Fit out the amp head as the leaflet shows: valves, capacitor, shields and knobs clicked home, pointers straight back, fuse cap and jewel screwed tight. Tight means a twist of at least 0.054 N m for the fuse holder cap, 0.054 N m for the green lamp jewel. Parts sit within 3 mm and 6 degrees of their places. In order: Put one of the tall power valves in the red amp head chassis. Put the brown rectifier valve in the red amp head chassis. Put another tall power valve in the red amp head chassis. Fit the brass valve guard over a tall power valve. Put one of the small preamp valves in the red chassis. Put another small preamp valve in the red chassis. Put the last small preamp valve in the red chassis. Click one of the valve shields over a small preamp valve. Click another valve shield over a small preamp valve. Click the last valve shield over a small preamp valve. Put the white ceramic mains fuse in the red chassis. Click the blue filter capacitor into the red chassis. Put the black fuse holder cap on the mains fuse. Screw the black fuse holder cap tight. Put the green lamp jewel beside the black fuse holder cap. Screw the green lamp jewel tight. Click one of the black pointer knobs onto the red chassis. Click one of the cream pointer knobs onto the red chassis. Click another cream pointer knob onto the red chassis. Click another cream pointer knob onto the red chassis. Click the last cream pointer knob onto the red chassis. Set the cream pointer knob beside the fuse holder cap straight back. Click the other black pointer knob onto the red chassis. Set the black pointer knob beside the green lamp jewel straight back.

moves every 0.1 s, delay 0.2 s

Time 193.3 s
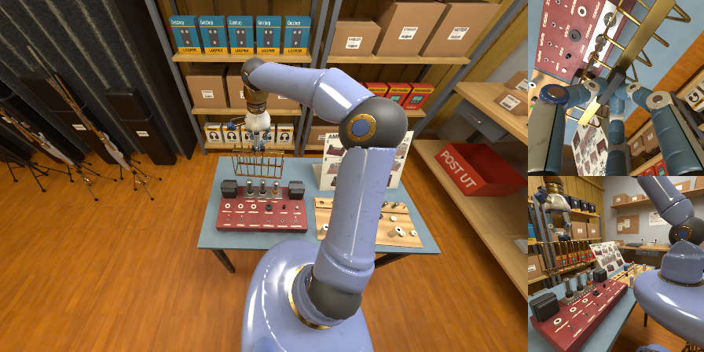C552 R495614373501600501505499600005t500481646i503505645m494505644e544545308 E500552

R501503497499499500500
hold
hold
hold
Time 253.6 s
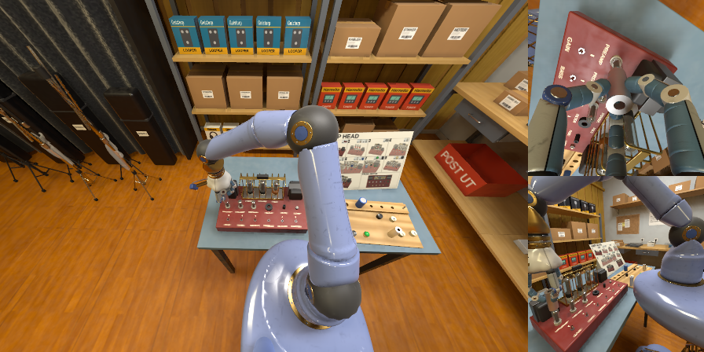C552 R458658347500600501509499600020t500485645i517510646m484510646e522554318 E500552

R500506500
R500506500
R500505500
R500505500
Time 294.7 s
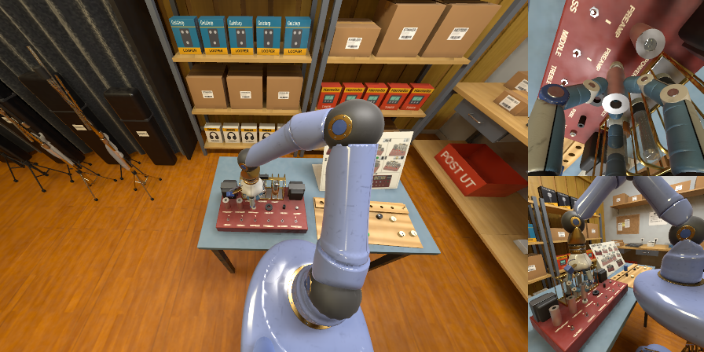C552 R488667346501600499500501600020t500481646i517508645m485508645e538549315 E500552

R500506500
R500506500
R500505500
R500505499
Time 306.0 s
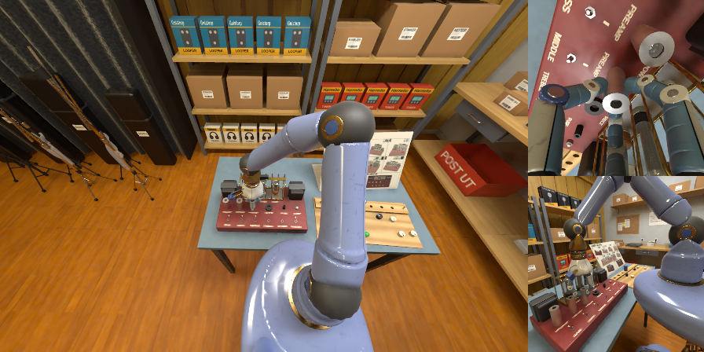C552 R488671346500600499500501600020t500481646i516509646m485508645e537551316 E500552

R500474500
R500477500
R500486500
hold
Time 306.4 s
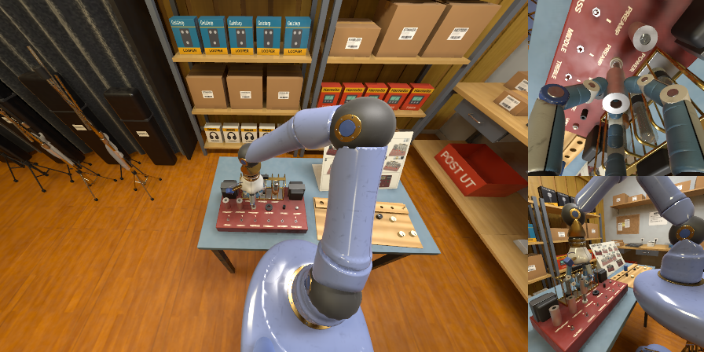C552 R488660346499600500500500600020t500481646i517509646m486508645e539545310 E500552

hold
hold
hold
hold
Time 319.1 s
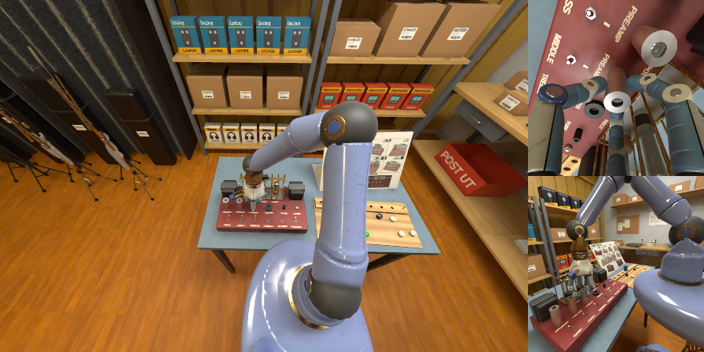C552 R488673346496600499500501600025t500479646i519511647m484510645e538551317 E500552

R505463500t500498500m496502501
R513457500t500498501i501501501
R529462500m497501502e521482470
R543474501
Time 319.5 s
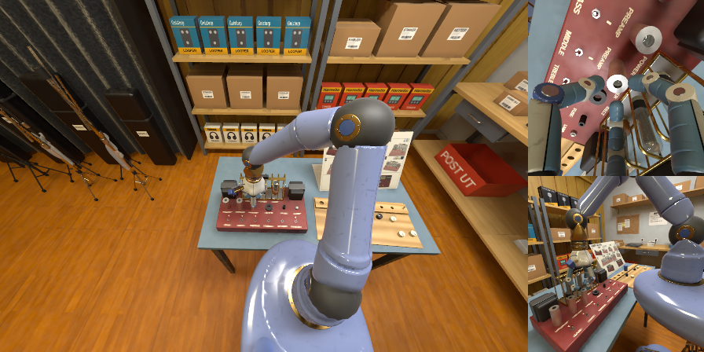C552 R489662346496600499500501600030t500476646i521512646m481511645e541546310 E500552

R552484502
R556490501499500499500
R556495500
R557497501
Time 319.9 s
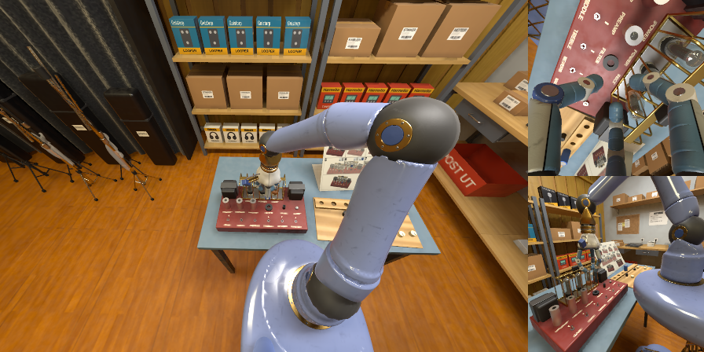C552 R505650347495600499500501600034t500475647i522513647m478513647e549539296 E500552

R557498501e516498484
R557499501e517499487
R556500501e515500490
R556500501500500498500e516501491
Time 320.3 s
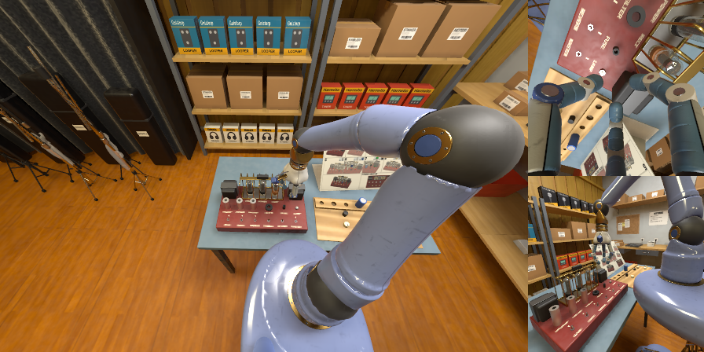C552 R530648347496600499500501600034t500475647i522513647m478513647e556536287 E500552

R555500501
R557500501
R556500501
R556500501
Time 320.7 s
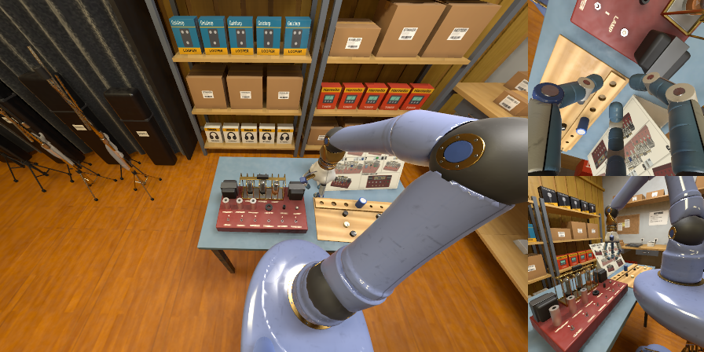C552 R553648348496600499499501600034t500475647i522513647m478512647e563537283 E500552

R555500501500500498500
R556500501e524510497
R556500501e526512497
R557500501e525513498
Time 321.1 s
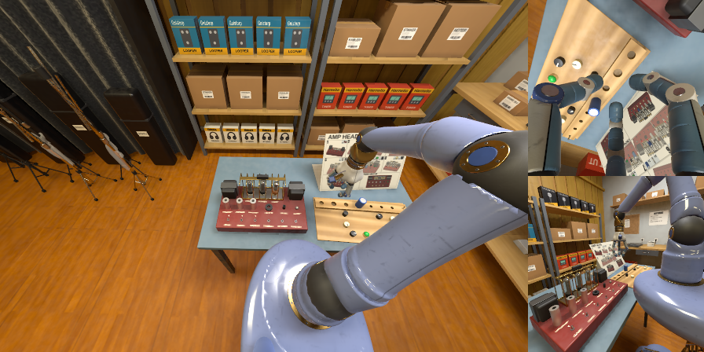C552 R577648348497600499499501600034t500475647i522513647m478512647e572540281 E500552

R555500501e523514499
R556500501500501498500e524516500
R556500501
R556500501
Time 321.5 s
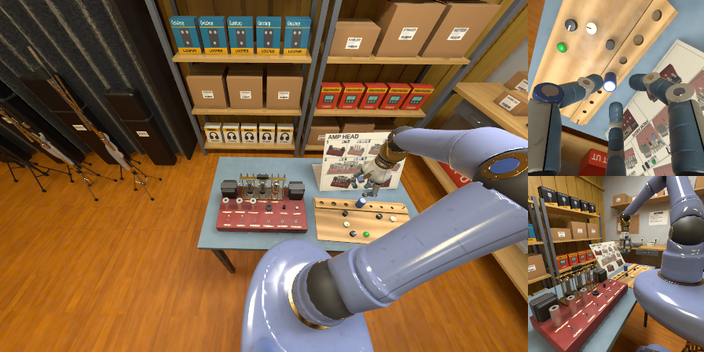C552 R601648348497600499499501600034t500475647i522513647m478512647e583546280 E500552

R556501502
R555502502
R556504502501500498500
R555508502e524531508
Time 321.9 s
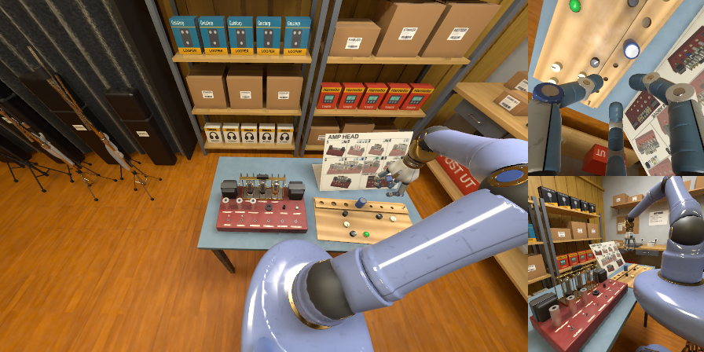C552 R625648349498600498500502600034t500475647i522513647m478512647e593555282 E500552

R552514502
R551521502
R545530502
R538539502
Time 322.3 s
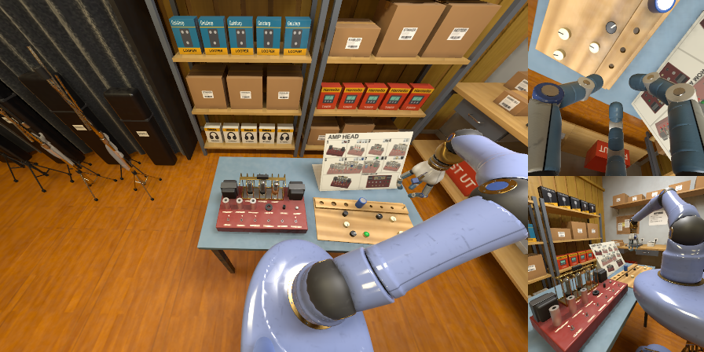C552 R649652349498600499500501600034t500475647i522513647m478512647e604569286 E500552

R528544502
R517544503
R508538502
R503528502
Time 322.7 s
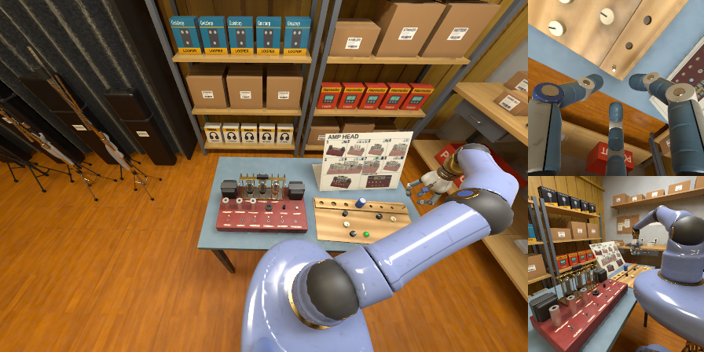C552 R665667349498600499500501600034t500475647i522513647m478512647e610587293 E500552

R501515502
hold
R499500501500500499500
hold
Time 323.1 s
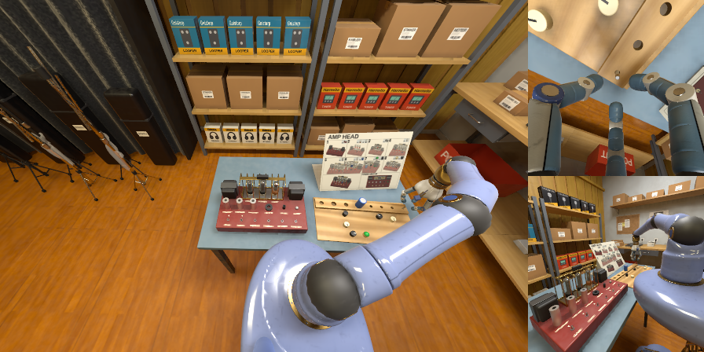C552 R668679349499600499500501600034t500475647i522513647m478512647e612595295 E500552

hold
R500511500501500500500t500503500i497498500m503498500
R500522500t500505500i495497500m505497500
R500524500t500505500m505497500
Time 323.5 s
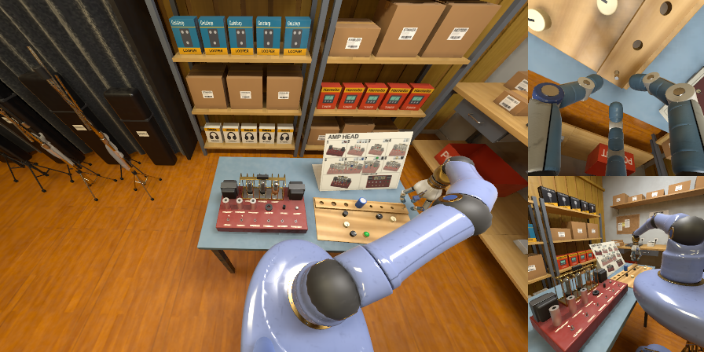C552 R668679349500600499500501600034t500475647i522513647m478512647e612595295 E500552

R500518500t500505500i495497500m505497500
R500510500t500505498i494497497m506497497
Rt500502500i498499500m502499500
R500500500
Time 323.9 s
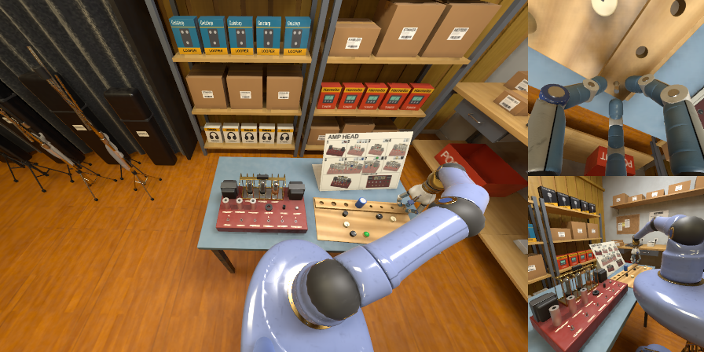C552 R668688349500600500500500600023t500481647i517510647m484509647e613599295 E500552

Rt500500501
Rt500502500i498499500m502499500
Rt500505500i495497500m505497500
Rt500505500
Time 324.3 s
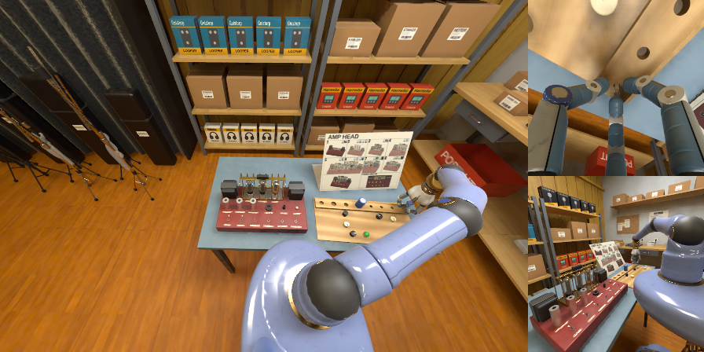C552 R668689349500600500500500600018t500483647i515509647m486508647e613600296 E500552

Rt500505500i495497500m505497500
Rt500505500i495497500m505497500
Rt500505500i495497500m505497500
Rt500502500i499499499m502499499
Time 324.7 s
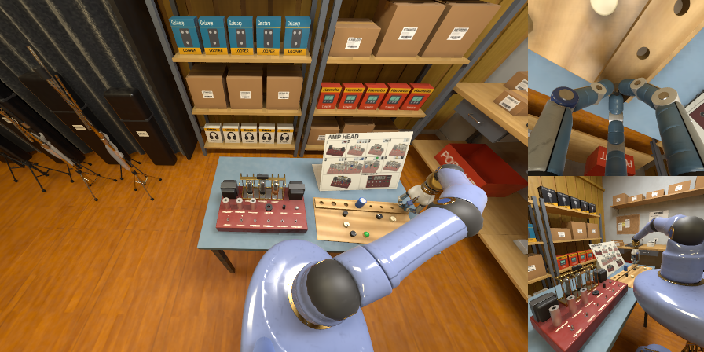C552 R668689349500600500500500600006t500489647i510506647m491505647e613600295 E500552

Rt500503498i495497496m506497496
Rt500507495i490494493m510494493
Rt500508495m511494493
Rm510494494
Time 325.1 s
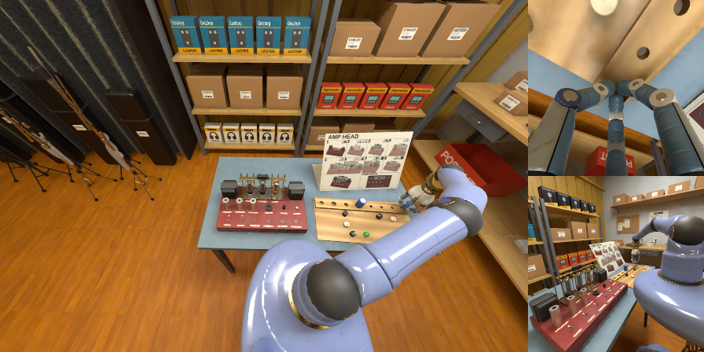C552 R668689349500600500500500600002t500491647i508505647m493504647e613600295 E500552

hold
hold
R500489500
R498476500e500486494
R493463500500499500500
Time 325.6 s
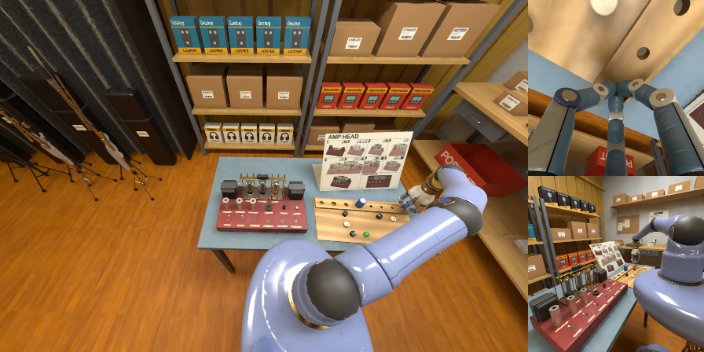C552 R668689349500600500500500600001t500491646i508505646m493504647e613600295 E500552

R487456499500497500500
R475457499500496500500
R463461499500496501500
R454470499500495501500
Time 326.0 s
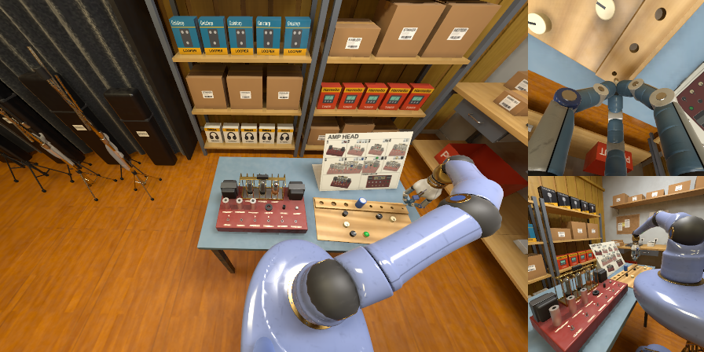C552 R665675349500600500498500600001t500491646i508504646m493503647e612590292 E500552

R448478499500495501500t500506497m511496494e483460484
R445486498499494501500e482466487
R444492498499494501500e481470490
R442496499500494501500
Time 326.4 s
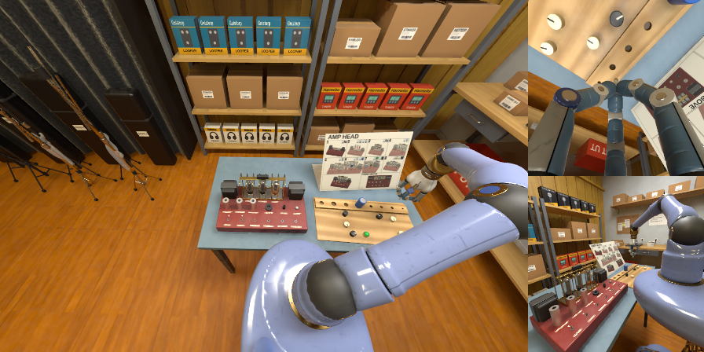C552 R647662349501600501491499600001t500491646i508504646m493503647e605570285 E500552

R442498499500494502500
R443500498499494502500
R443500499499494501500
R442500499500493501500i489496495e481483500
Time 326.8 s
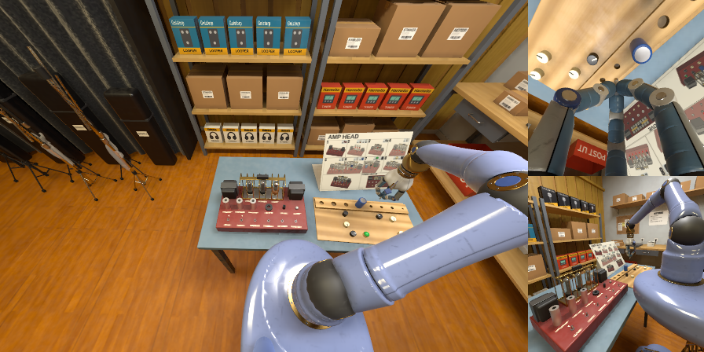C552 R623660348501600500483500598001t500491646i509504646m493505647e596557282 E500552

R442500498500493501500e482485500
R443500498500494501500e481486503
R443500499500494501500
R443500499500493501500
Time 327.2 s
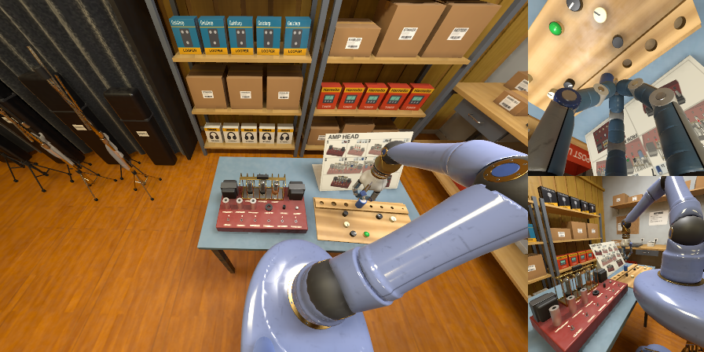C552 R599660347501600500473500596001t500491646i509504647m493505647e587550282 E500552

R443500499499493501500
R443500499499494501500i488497494m509494495
R443500499500494501500e483494509
R443500498500495501500
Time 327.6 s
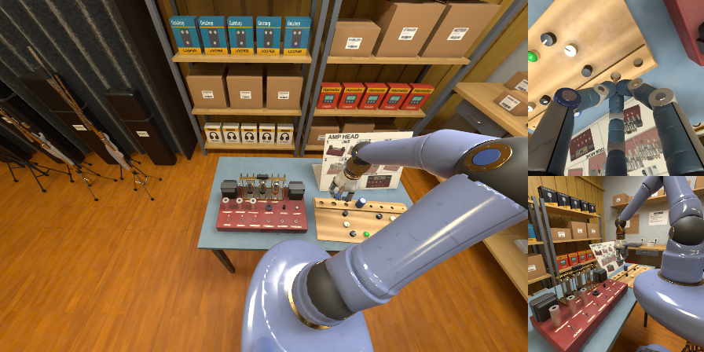C552 R574660347501600500464500593001t500491646i509504647m493505647e577544285 E500552

R444501498500495501500
R443503499500495501500
R444505499500495501500
R448508499500496501500i490495494m511495494
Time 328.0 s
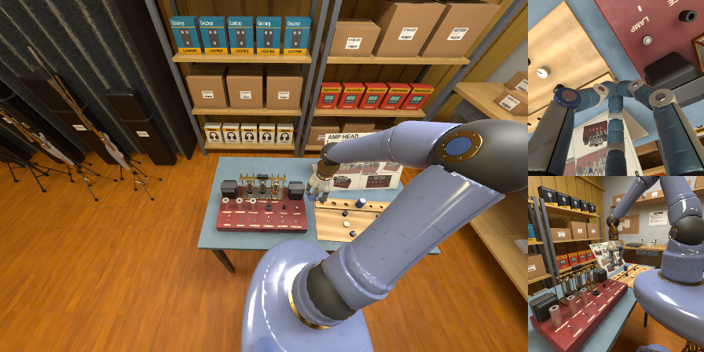C552 R550660346501600500457501590001t500491646i508505647m492504647e568541290 E500552

R454511499500496501500e488507523
R467515499
R481516499500499501500
R492511499500499501500
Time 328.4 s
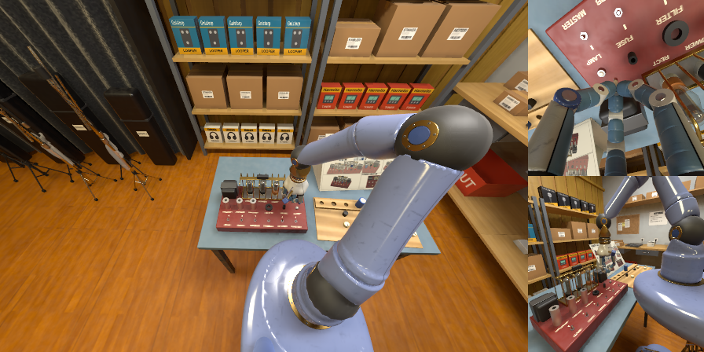C552 R528664345501600500451501587001t500491646i508505647m493504647e560543299 E500552

hold
hold
hold
hold
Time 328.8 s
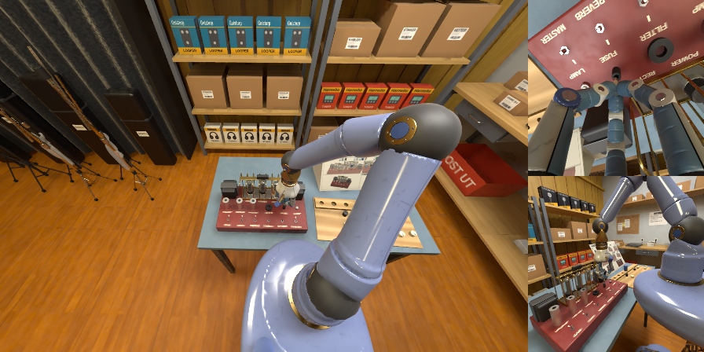C552 R523668345500600500450500586001t500491646i508505647m493504647e559545304 E500552

hold
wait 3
R500500501500511500500
R500500501500521500500
R499500501500525500500
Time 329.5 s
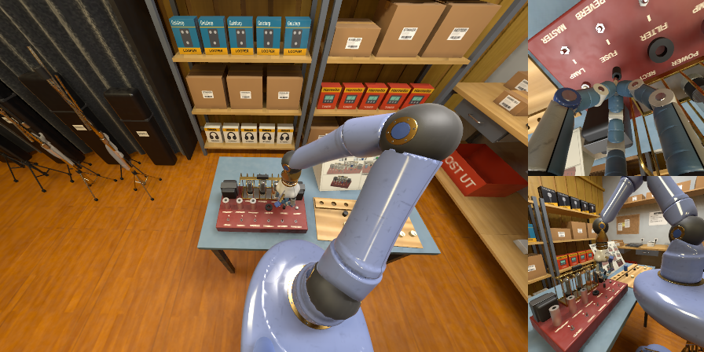C552 R523668345500600500451500587001t500491646i508505647m493504647e559545304 E500552

R500500500500524500500
R500500501500523500500
R499500501500520500500
R499500501500512500500
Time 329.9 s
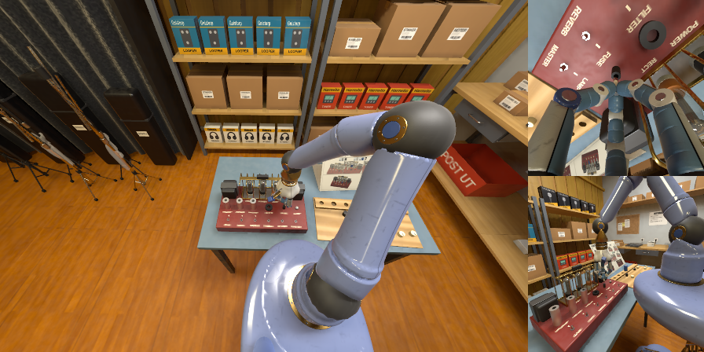C552 R523668345500600500485500599001t500491646i508505647m493504647e555544304 E500552

hold
R500500500
hold
hold
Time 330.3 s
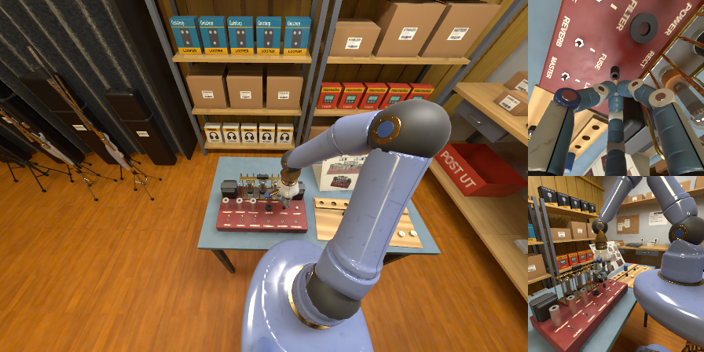C552 R522669346500600500500500600001t500491646i508505647m493504647e553543304 E500552

hold
R500501499501500501500
R500502498
R501503498500500501500
R501503498500500502500
R501503499
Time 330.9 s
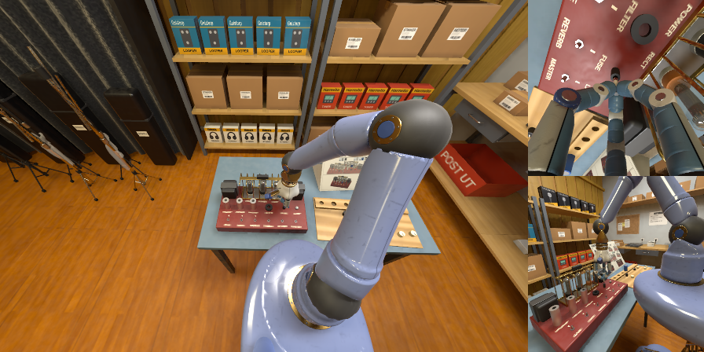C552 R522669345499600500500500600001t500491646i508505647m493504647e553543303 E500552

R500503500i489496494m512495493
R500503502
R501503502
R501503501
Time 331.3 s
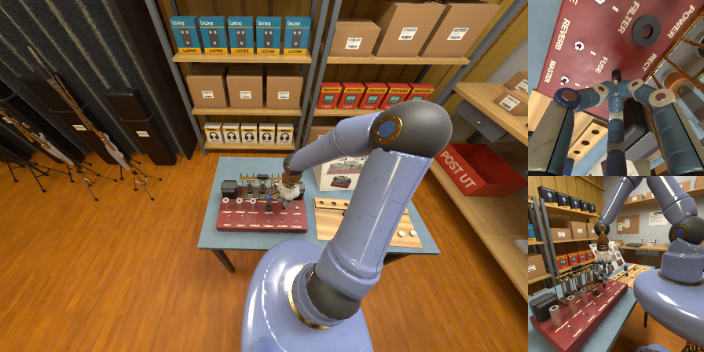C552 R523671345497600500500500600001t500491646i508505647m493504647e554544304 E500552

R500504500
R500500500
R500497500
hold
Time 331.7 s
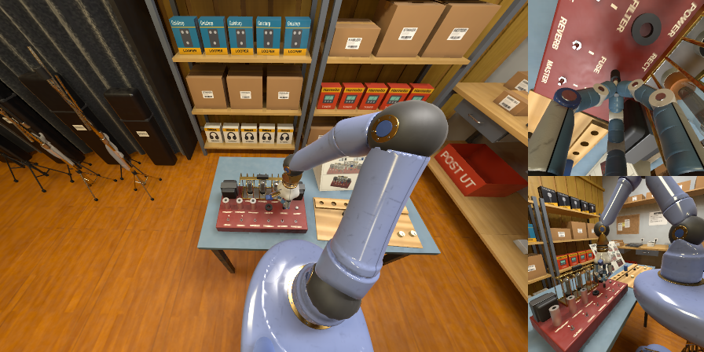C552 R523672346497600500500500600001t500492646i508505646m493504647e554544305 E500552

hold
R500500500
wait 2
R500498499
R500496499
hold
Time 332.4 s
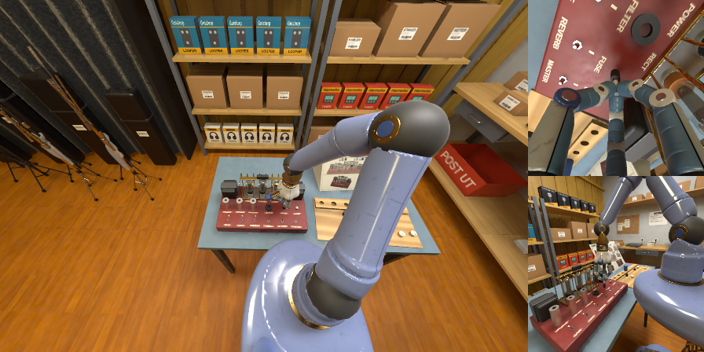C552 R523671345497600500500500600001t500491646i508505646m493504647e554544305 E500552

R500500499
R501502500
R501504501
R500504501
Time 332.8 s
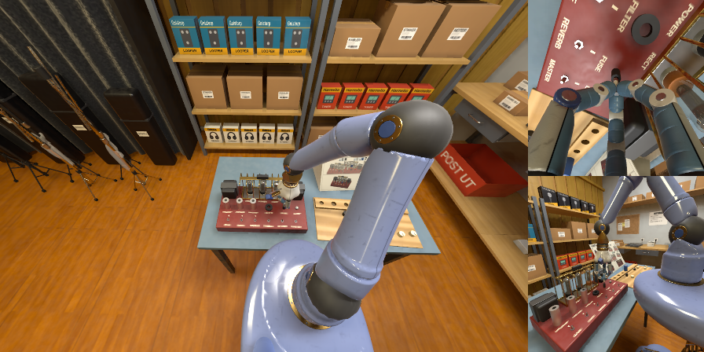C552 R523670345497600500500500600001t500491646i508505646m493504647e554544304 E500552

R500504500
R500500500
R500498500
hold
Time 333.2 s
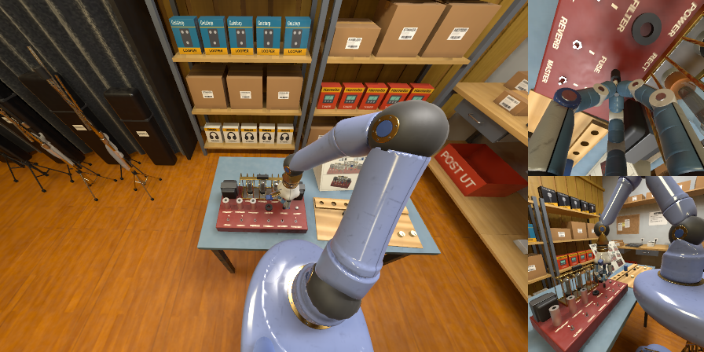C552 R523672345497600500500500600001t500492646i508505646m493504647e554544305 E500552

hold
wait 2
R500499500
R500497499
R500496499
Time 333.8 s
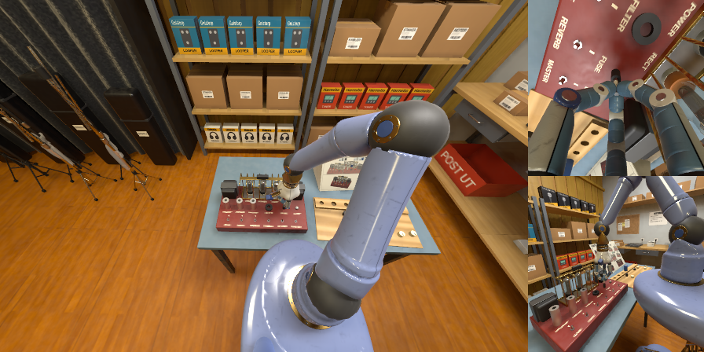C552 R523671345497600500500500600001t500492646i508505646m493504647e554544305 E500552

R499497499t500505498i490494494
R498499499
R498501500
R500503502
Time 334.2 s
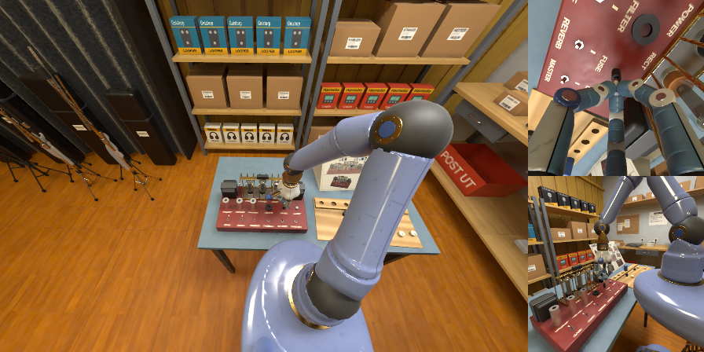C552 R523670345497600500500500600001t500491646i508504646m493504647e554543304 E500552

R501505502
R500505500
R499504499
R500498500i489496494m510495494
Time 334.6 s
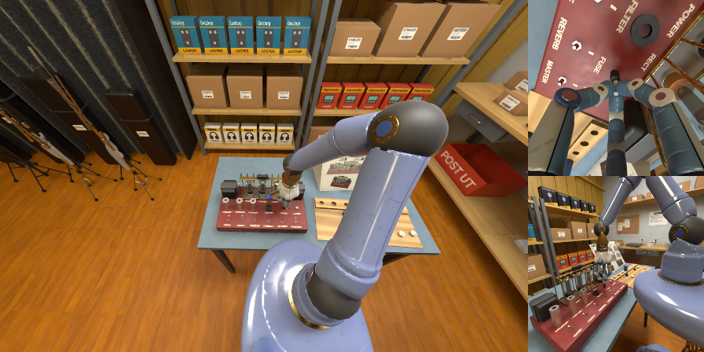C552 R522671346497600500500500600001t500491646i508504646m494504646e554544305 E500552

hold
hold
hold
hold
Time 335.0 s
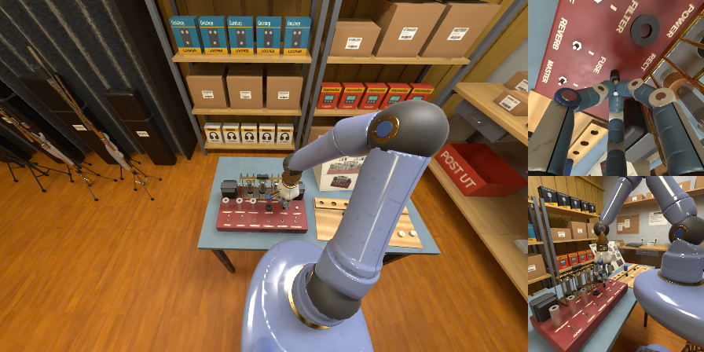C552 R522671345497600500500500600001t500491647i508504646m494504646e553544305 E500552

hold
R500498499
R500496499
Rt501507496i489497494m509494494
hold
R501501501
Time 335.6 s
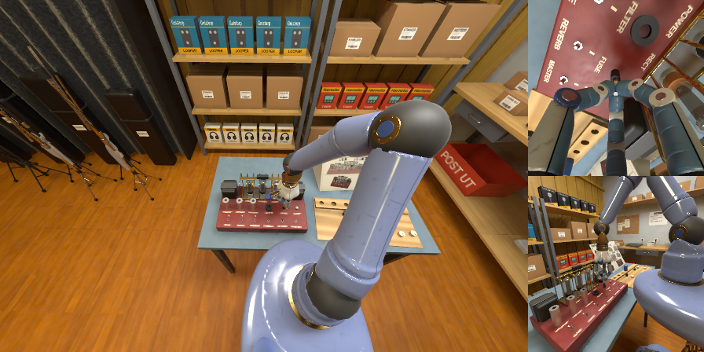C552 R522670345497600500500500600001t500491647i508504646m493504646e553544304 E500552

R501503502
R501504501
R500504500
R500504499
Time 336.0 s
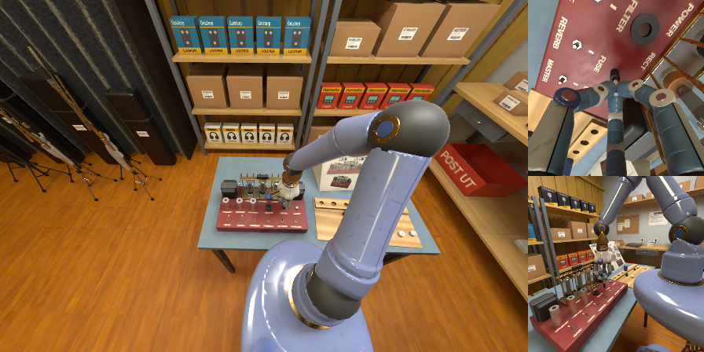C552 R523671346497600500500500600001t500491646i507505646m493504646e554544304 E500552

R500500500t501506497i491495495m511495494
R500497500
hold
hold
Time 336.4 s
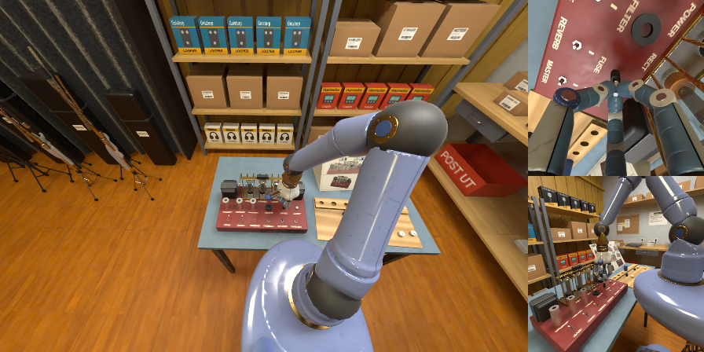C552 R523671346497600500500500600001t500491646i507505646m493503646e553544305 E500552

R500500500
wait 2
R500498500
R500496500
R500497499
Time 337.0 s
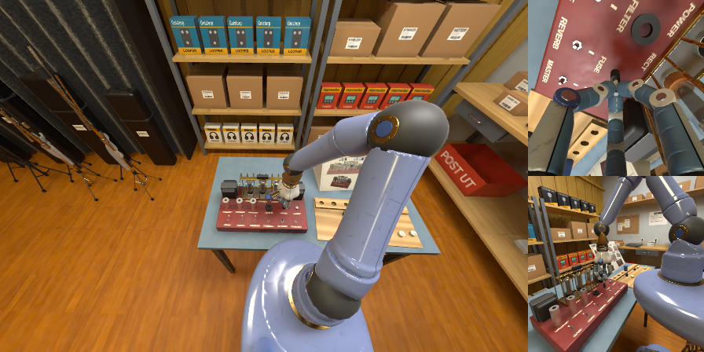C552 R523671346497600500500500600001t500491646i508505646m493504646e553544305 E500552

R499499498i490494494m510496494
R499502499
R500504500
R501504501
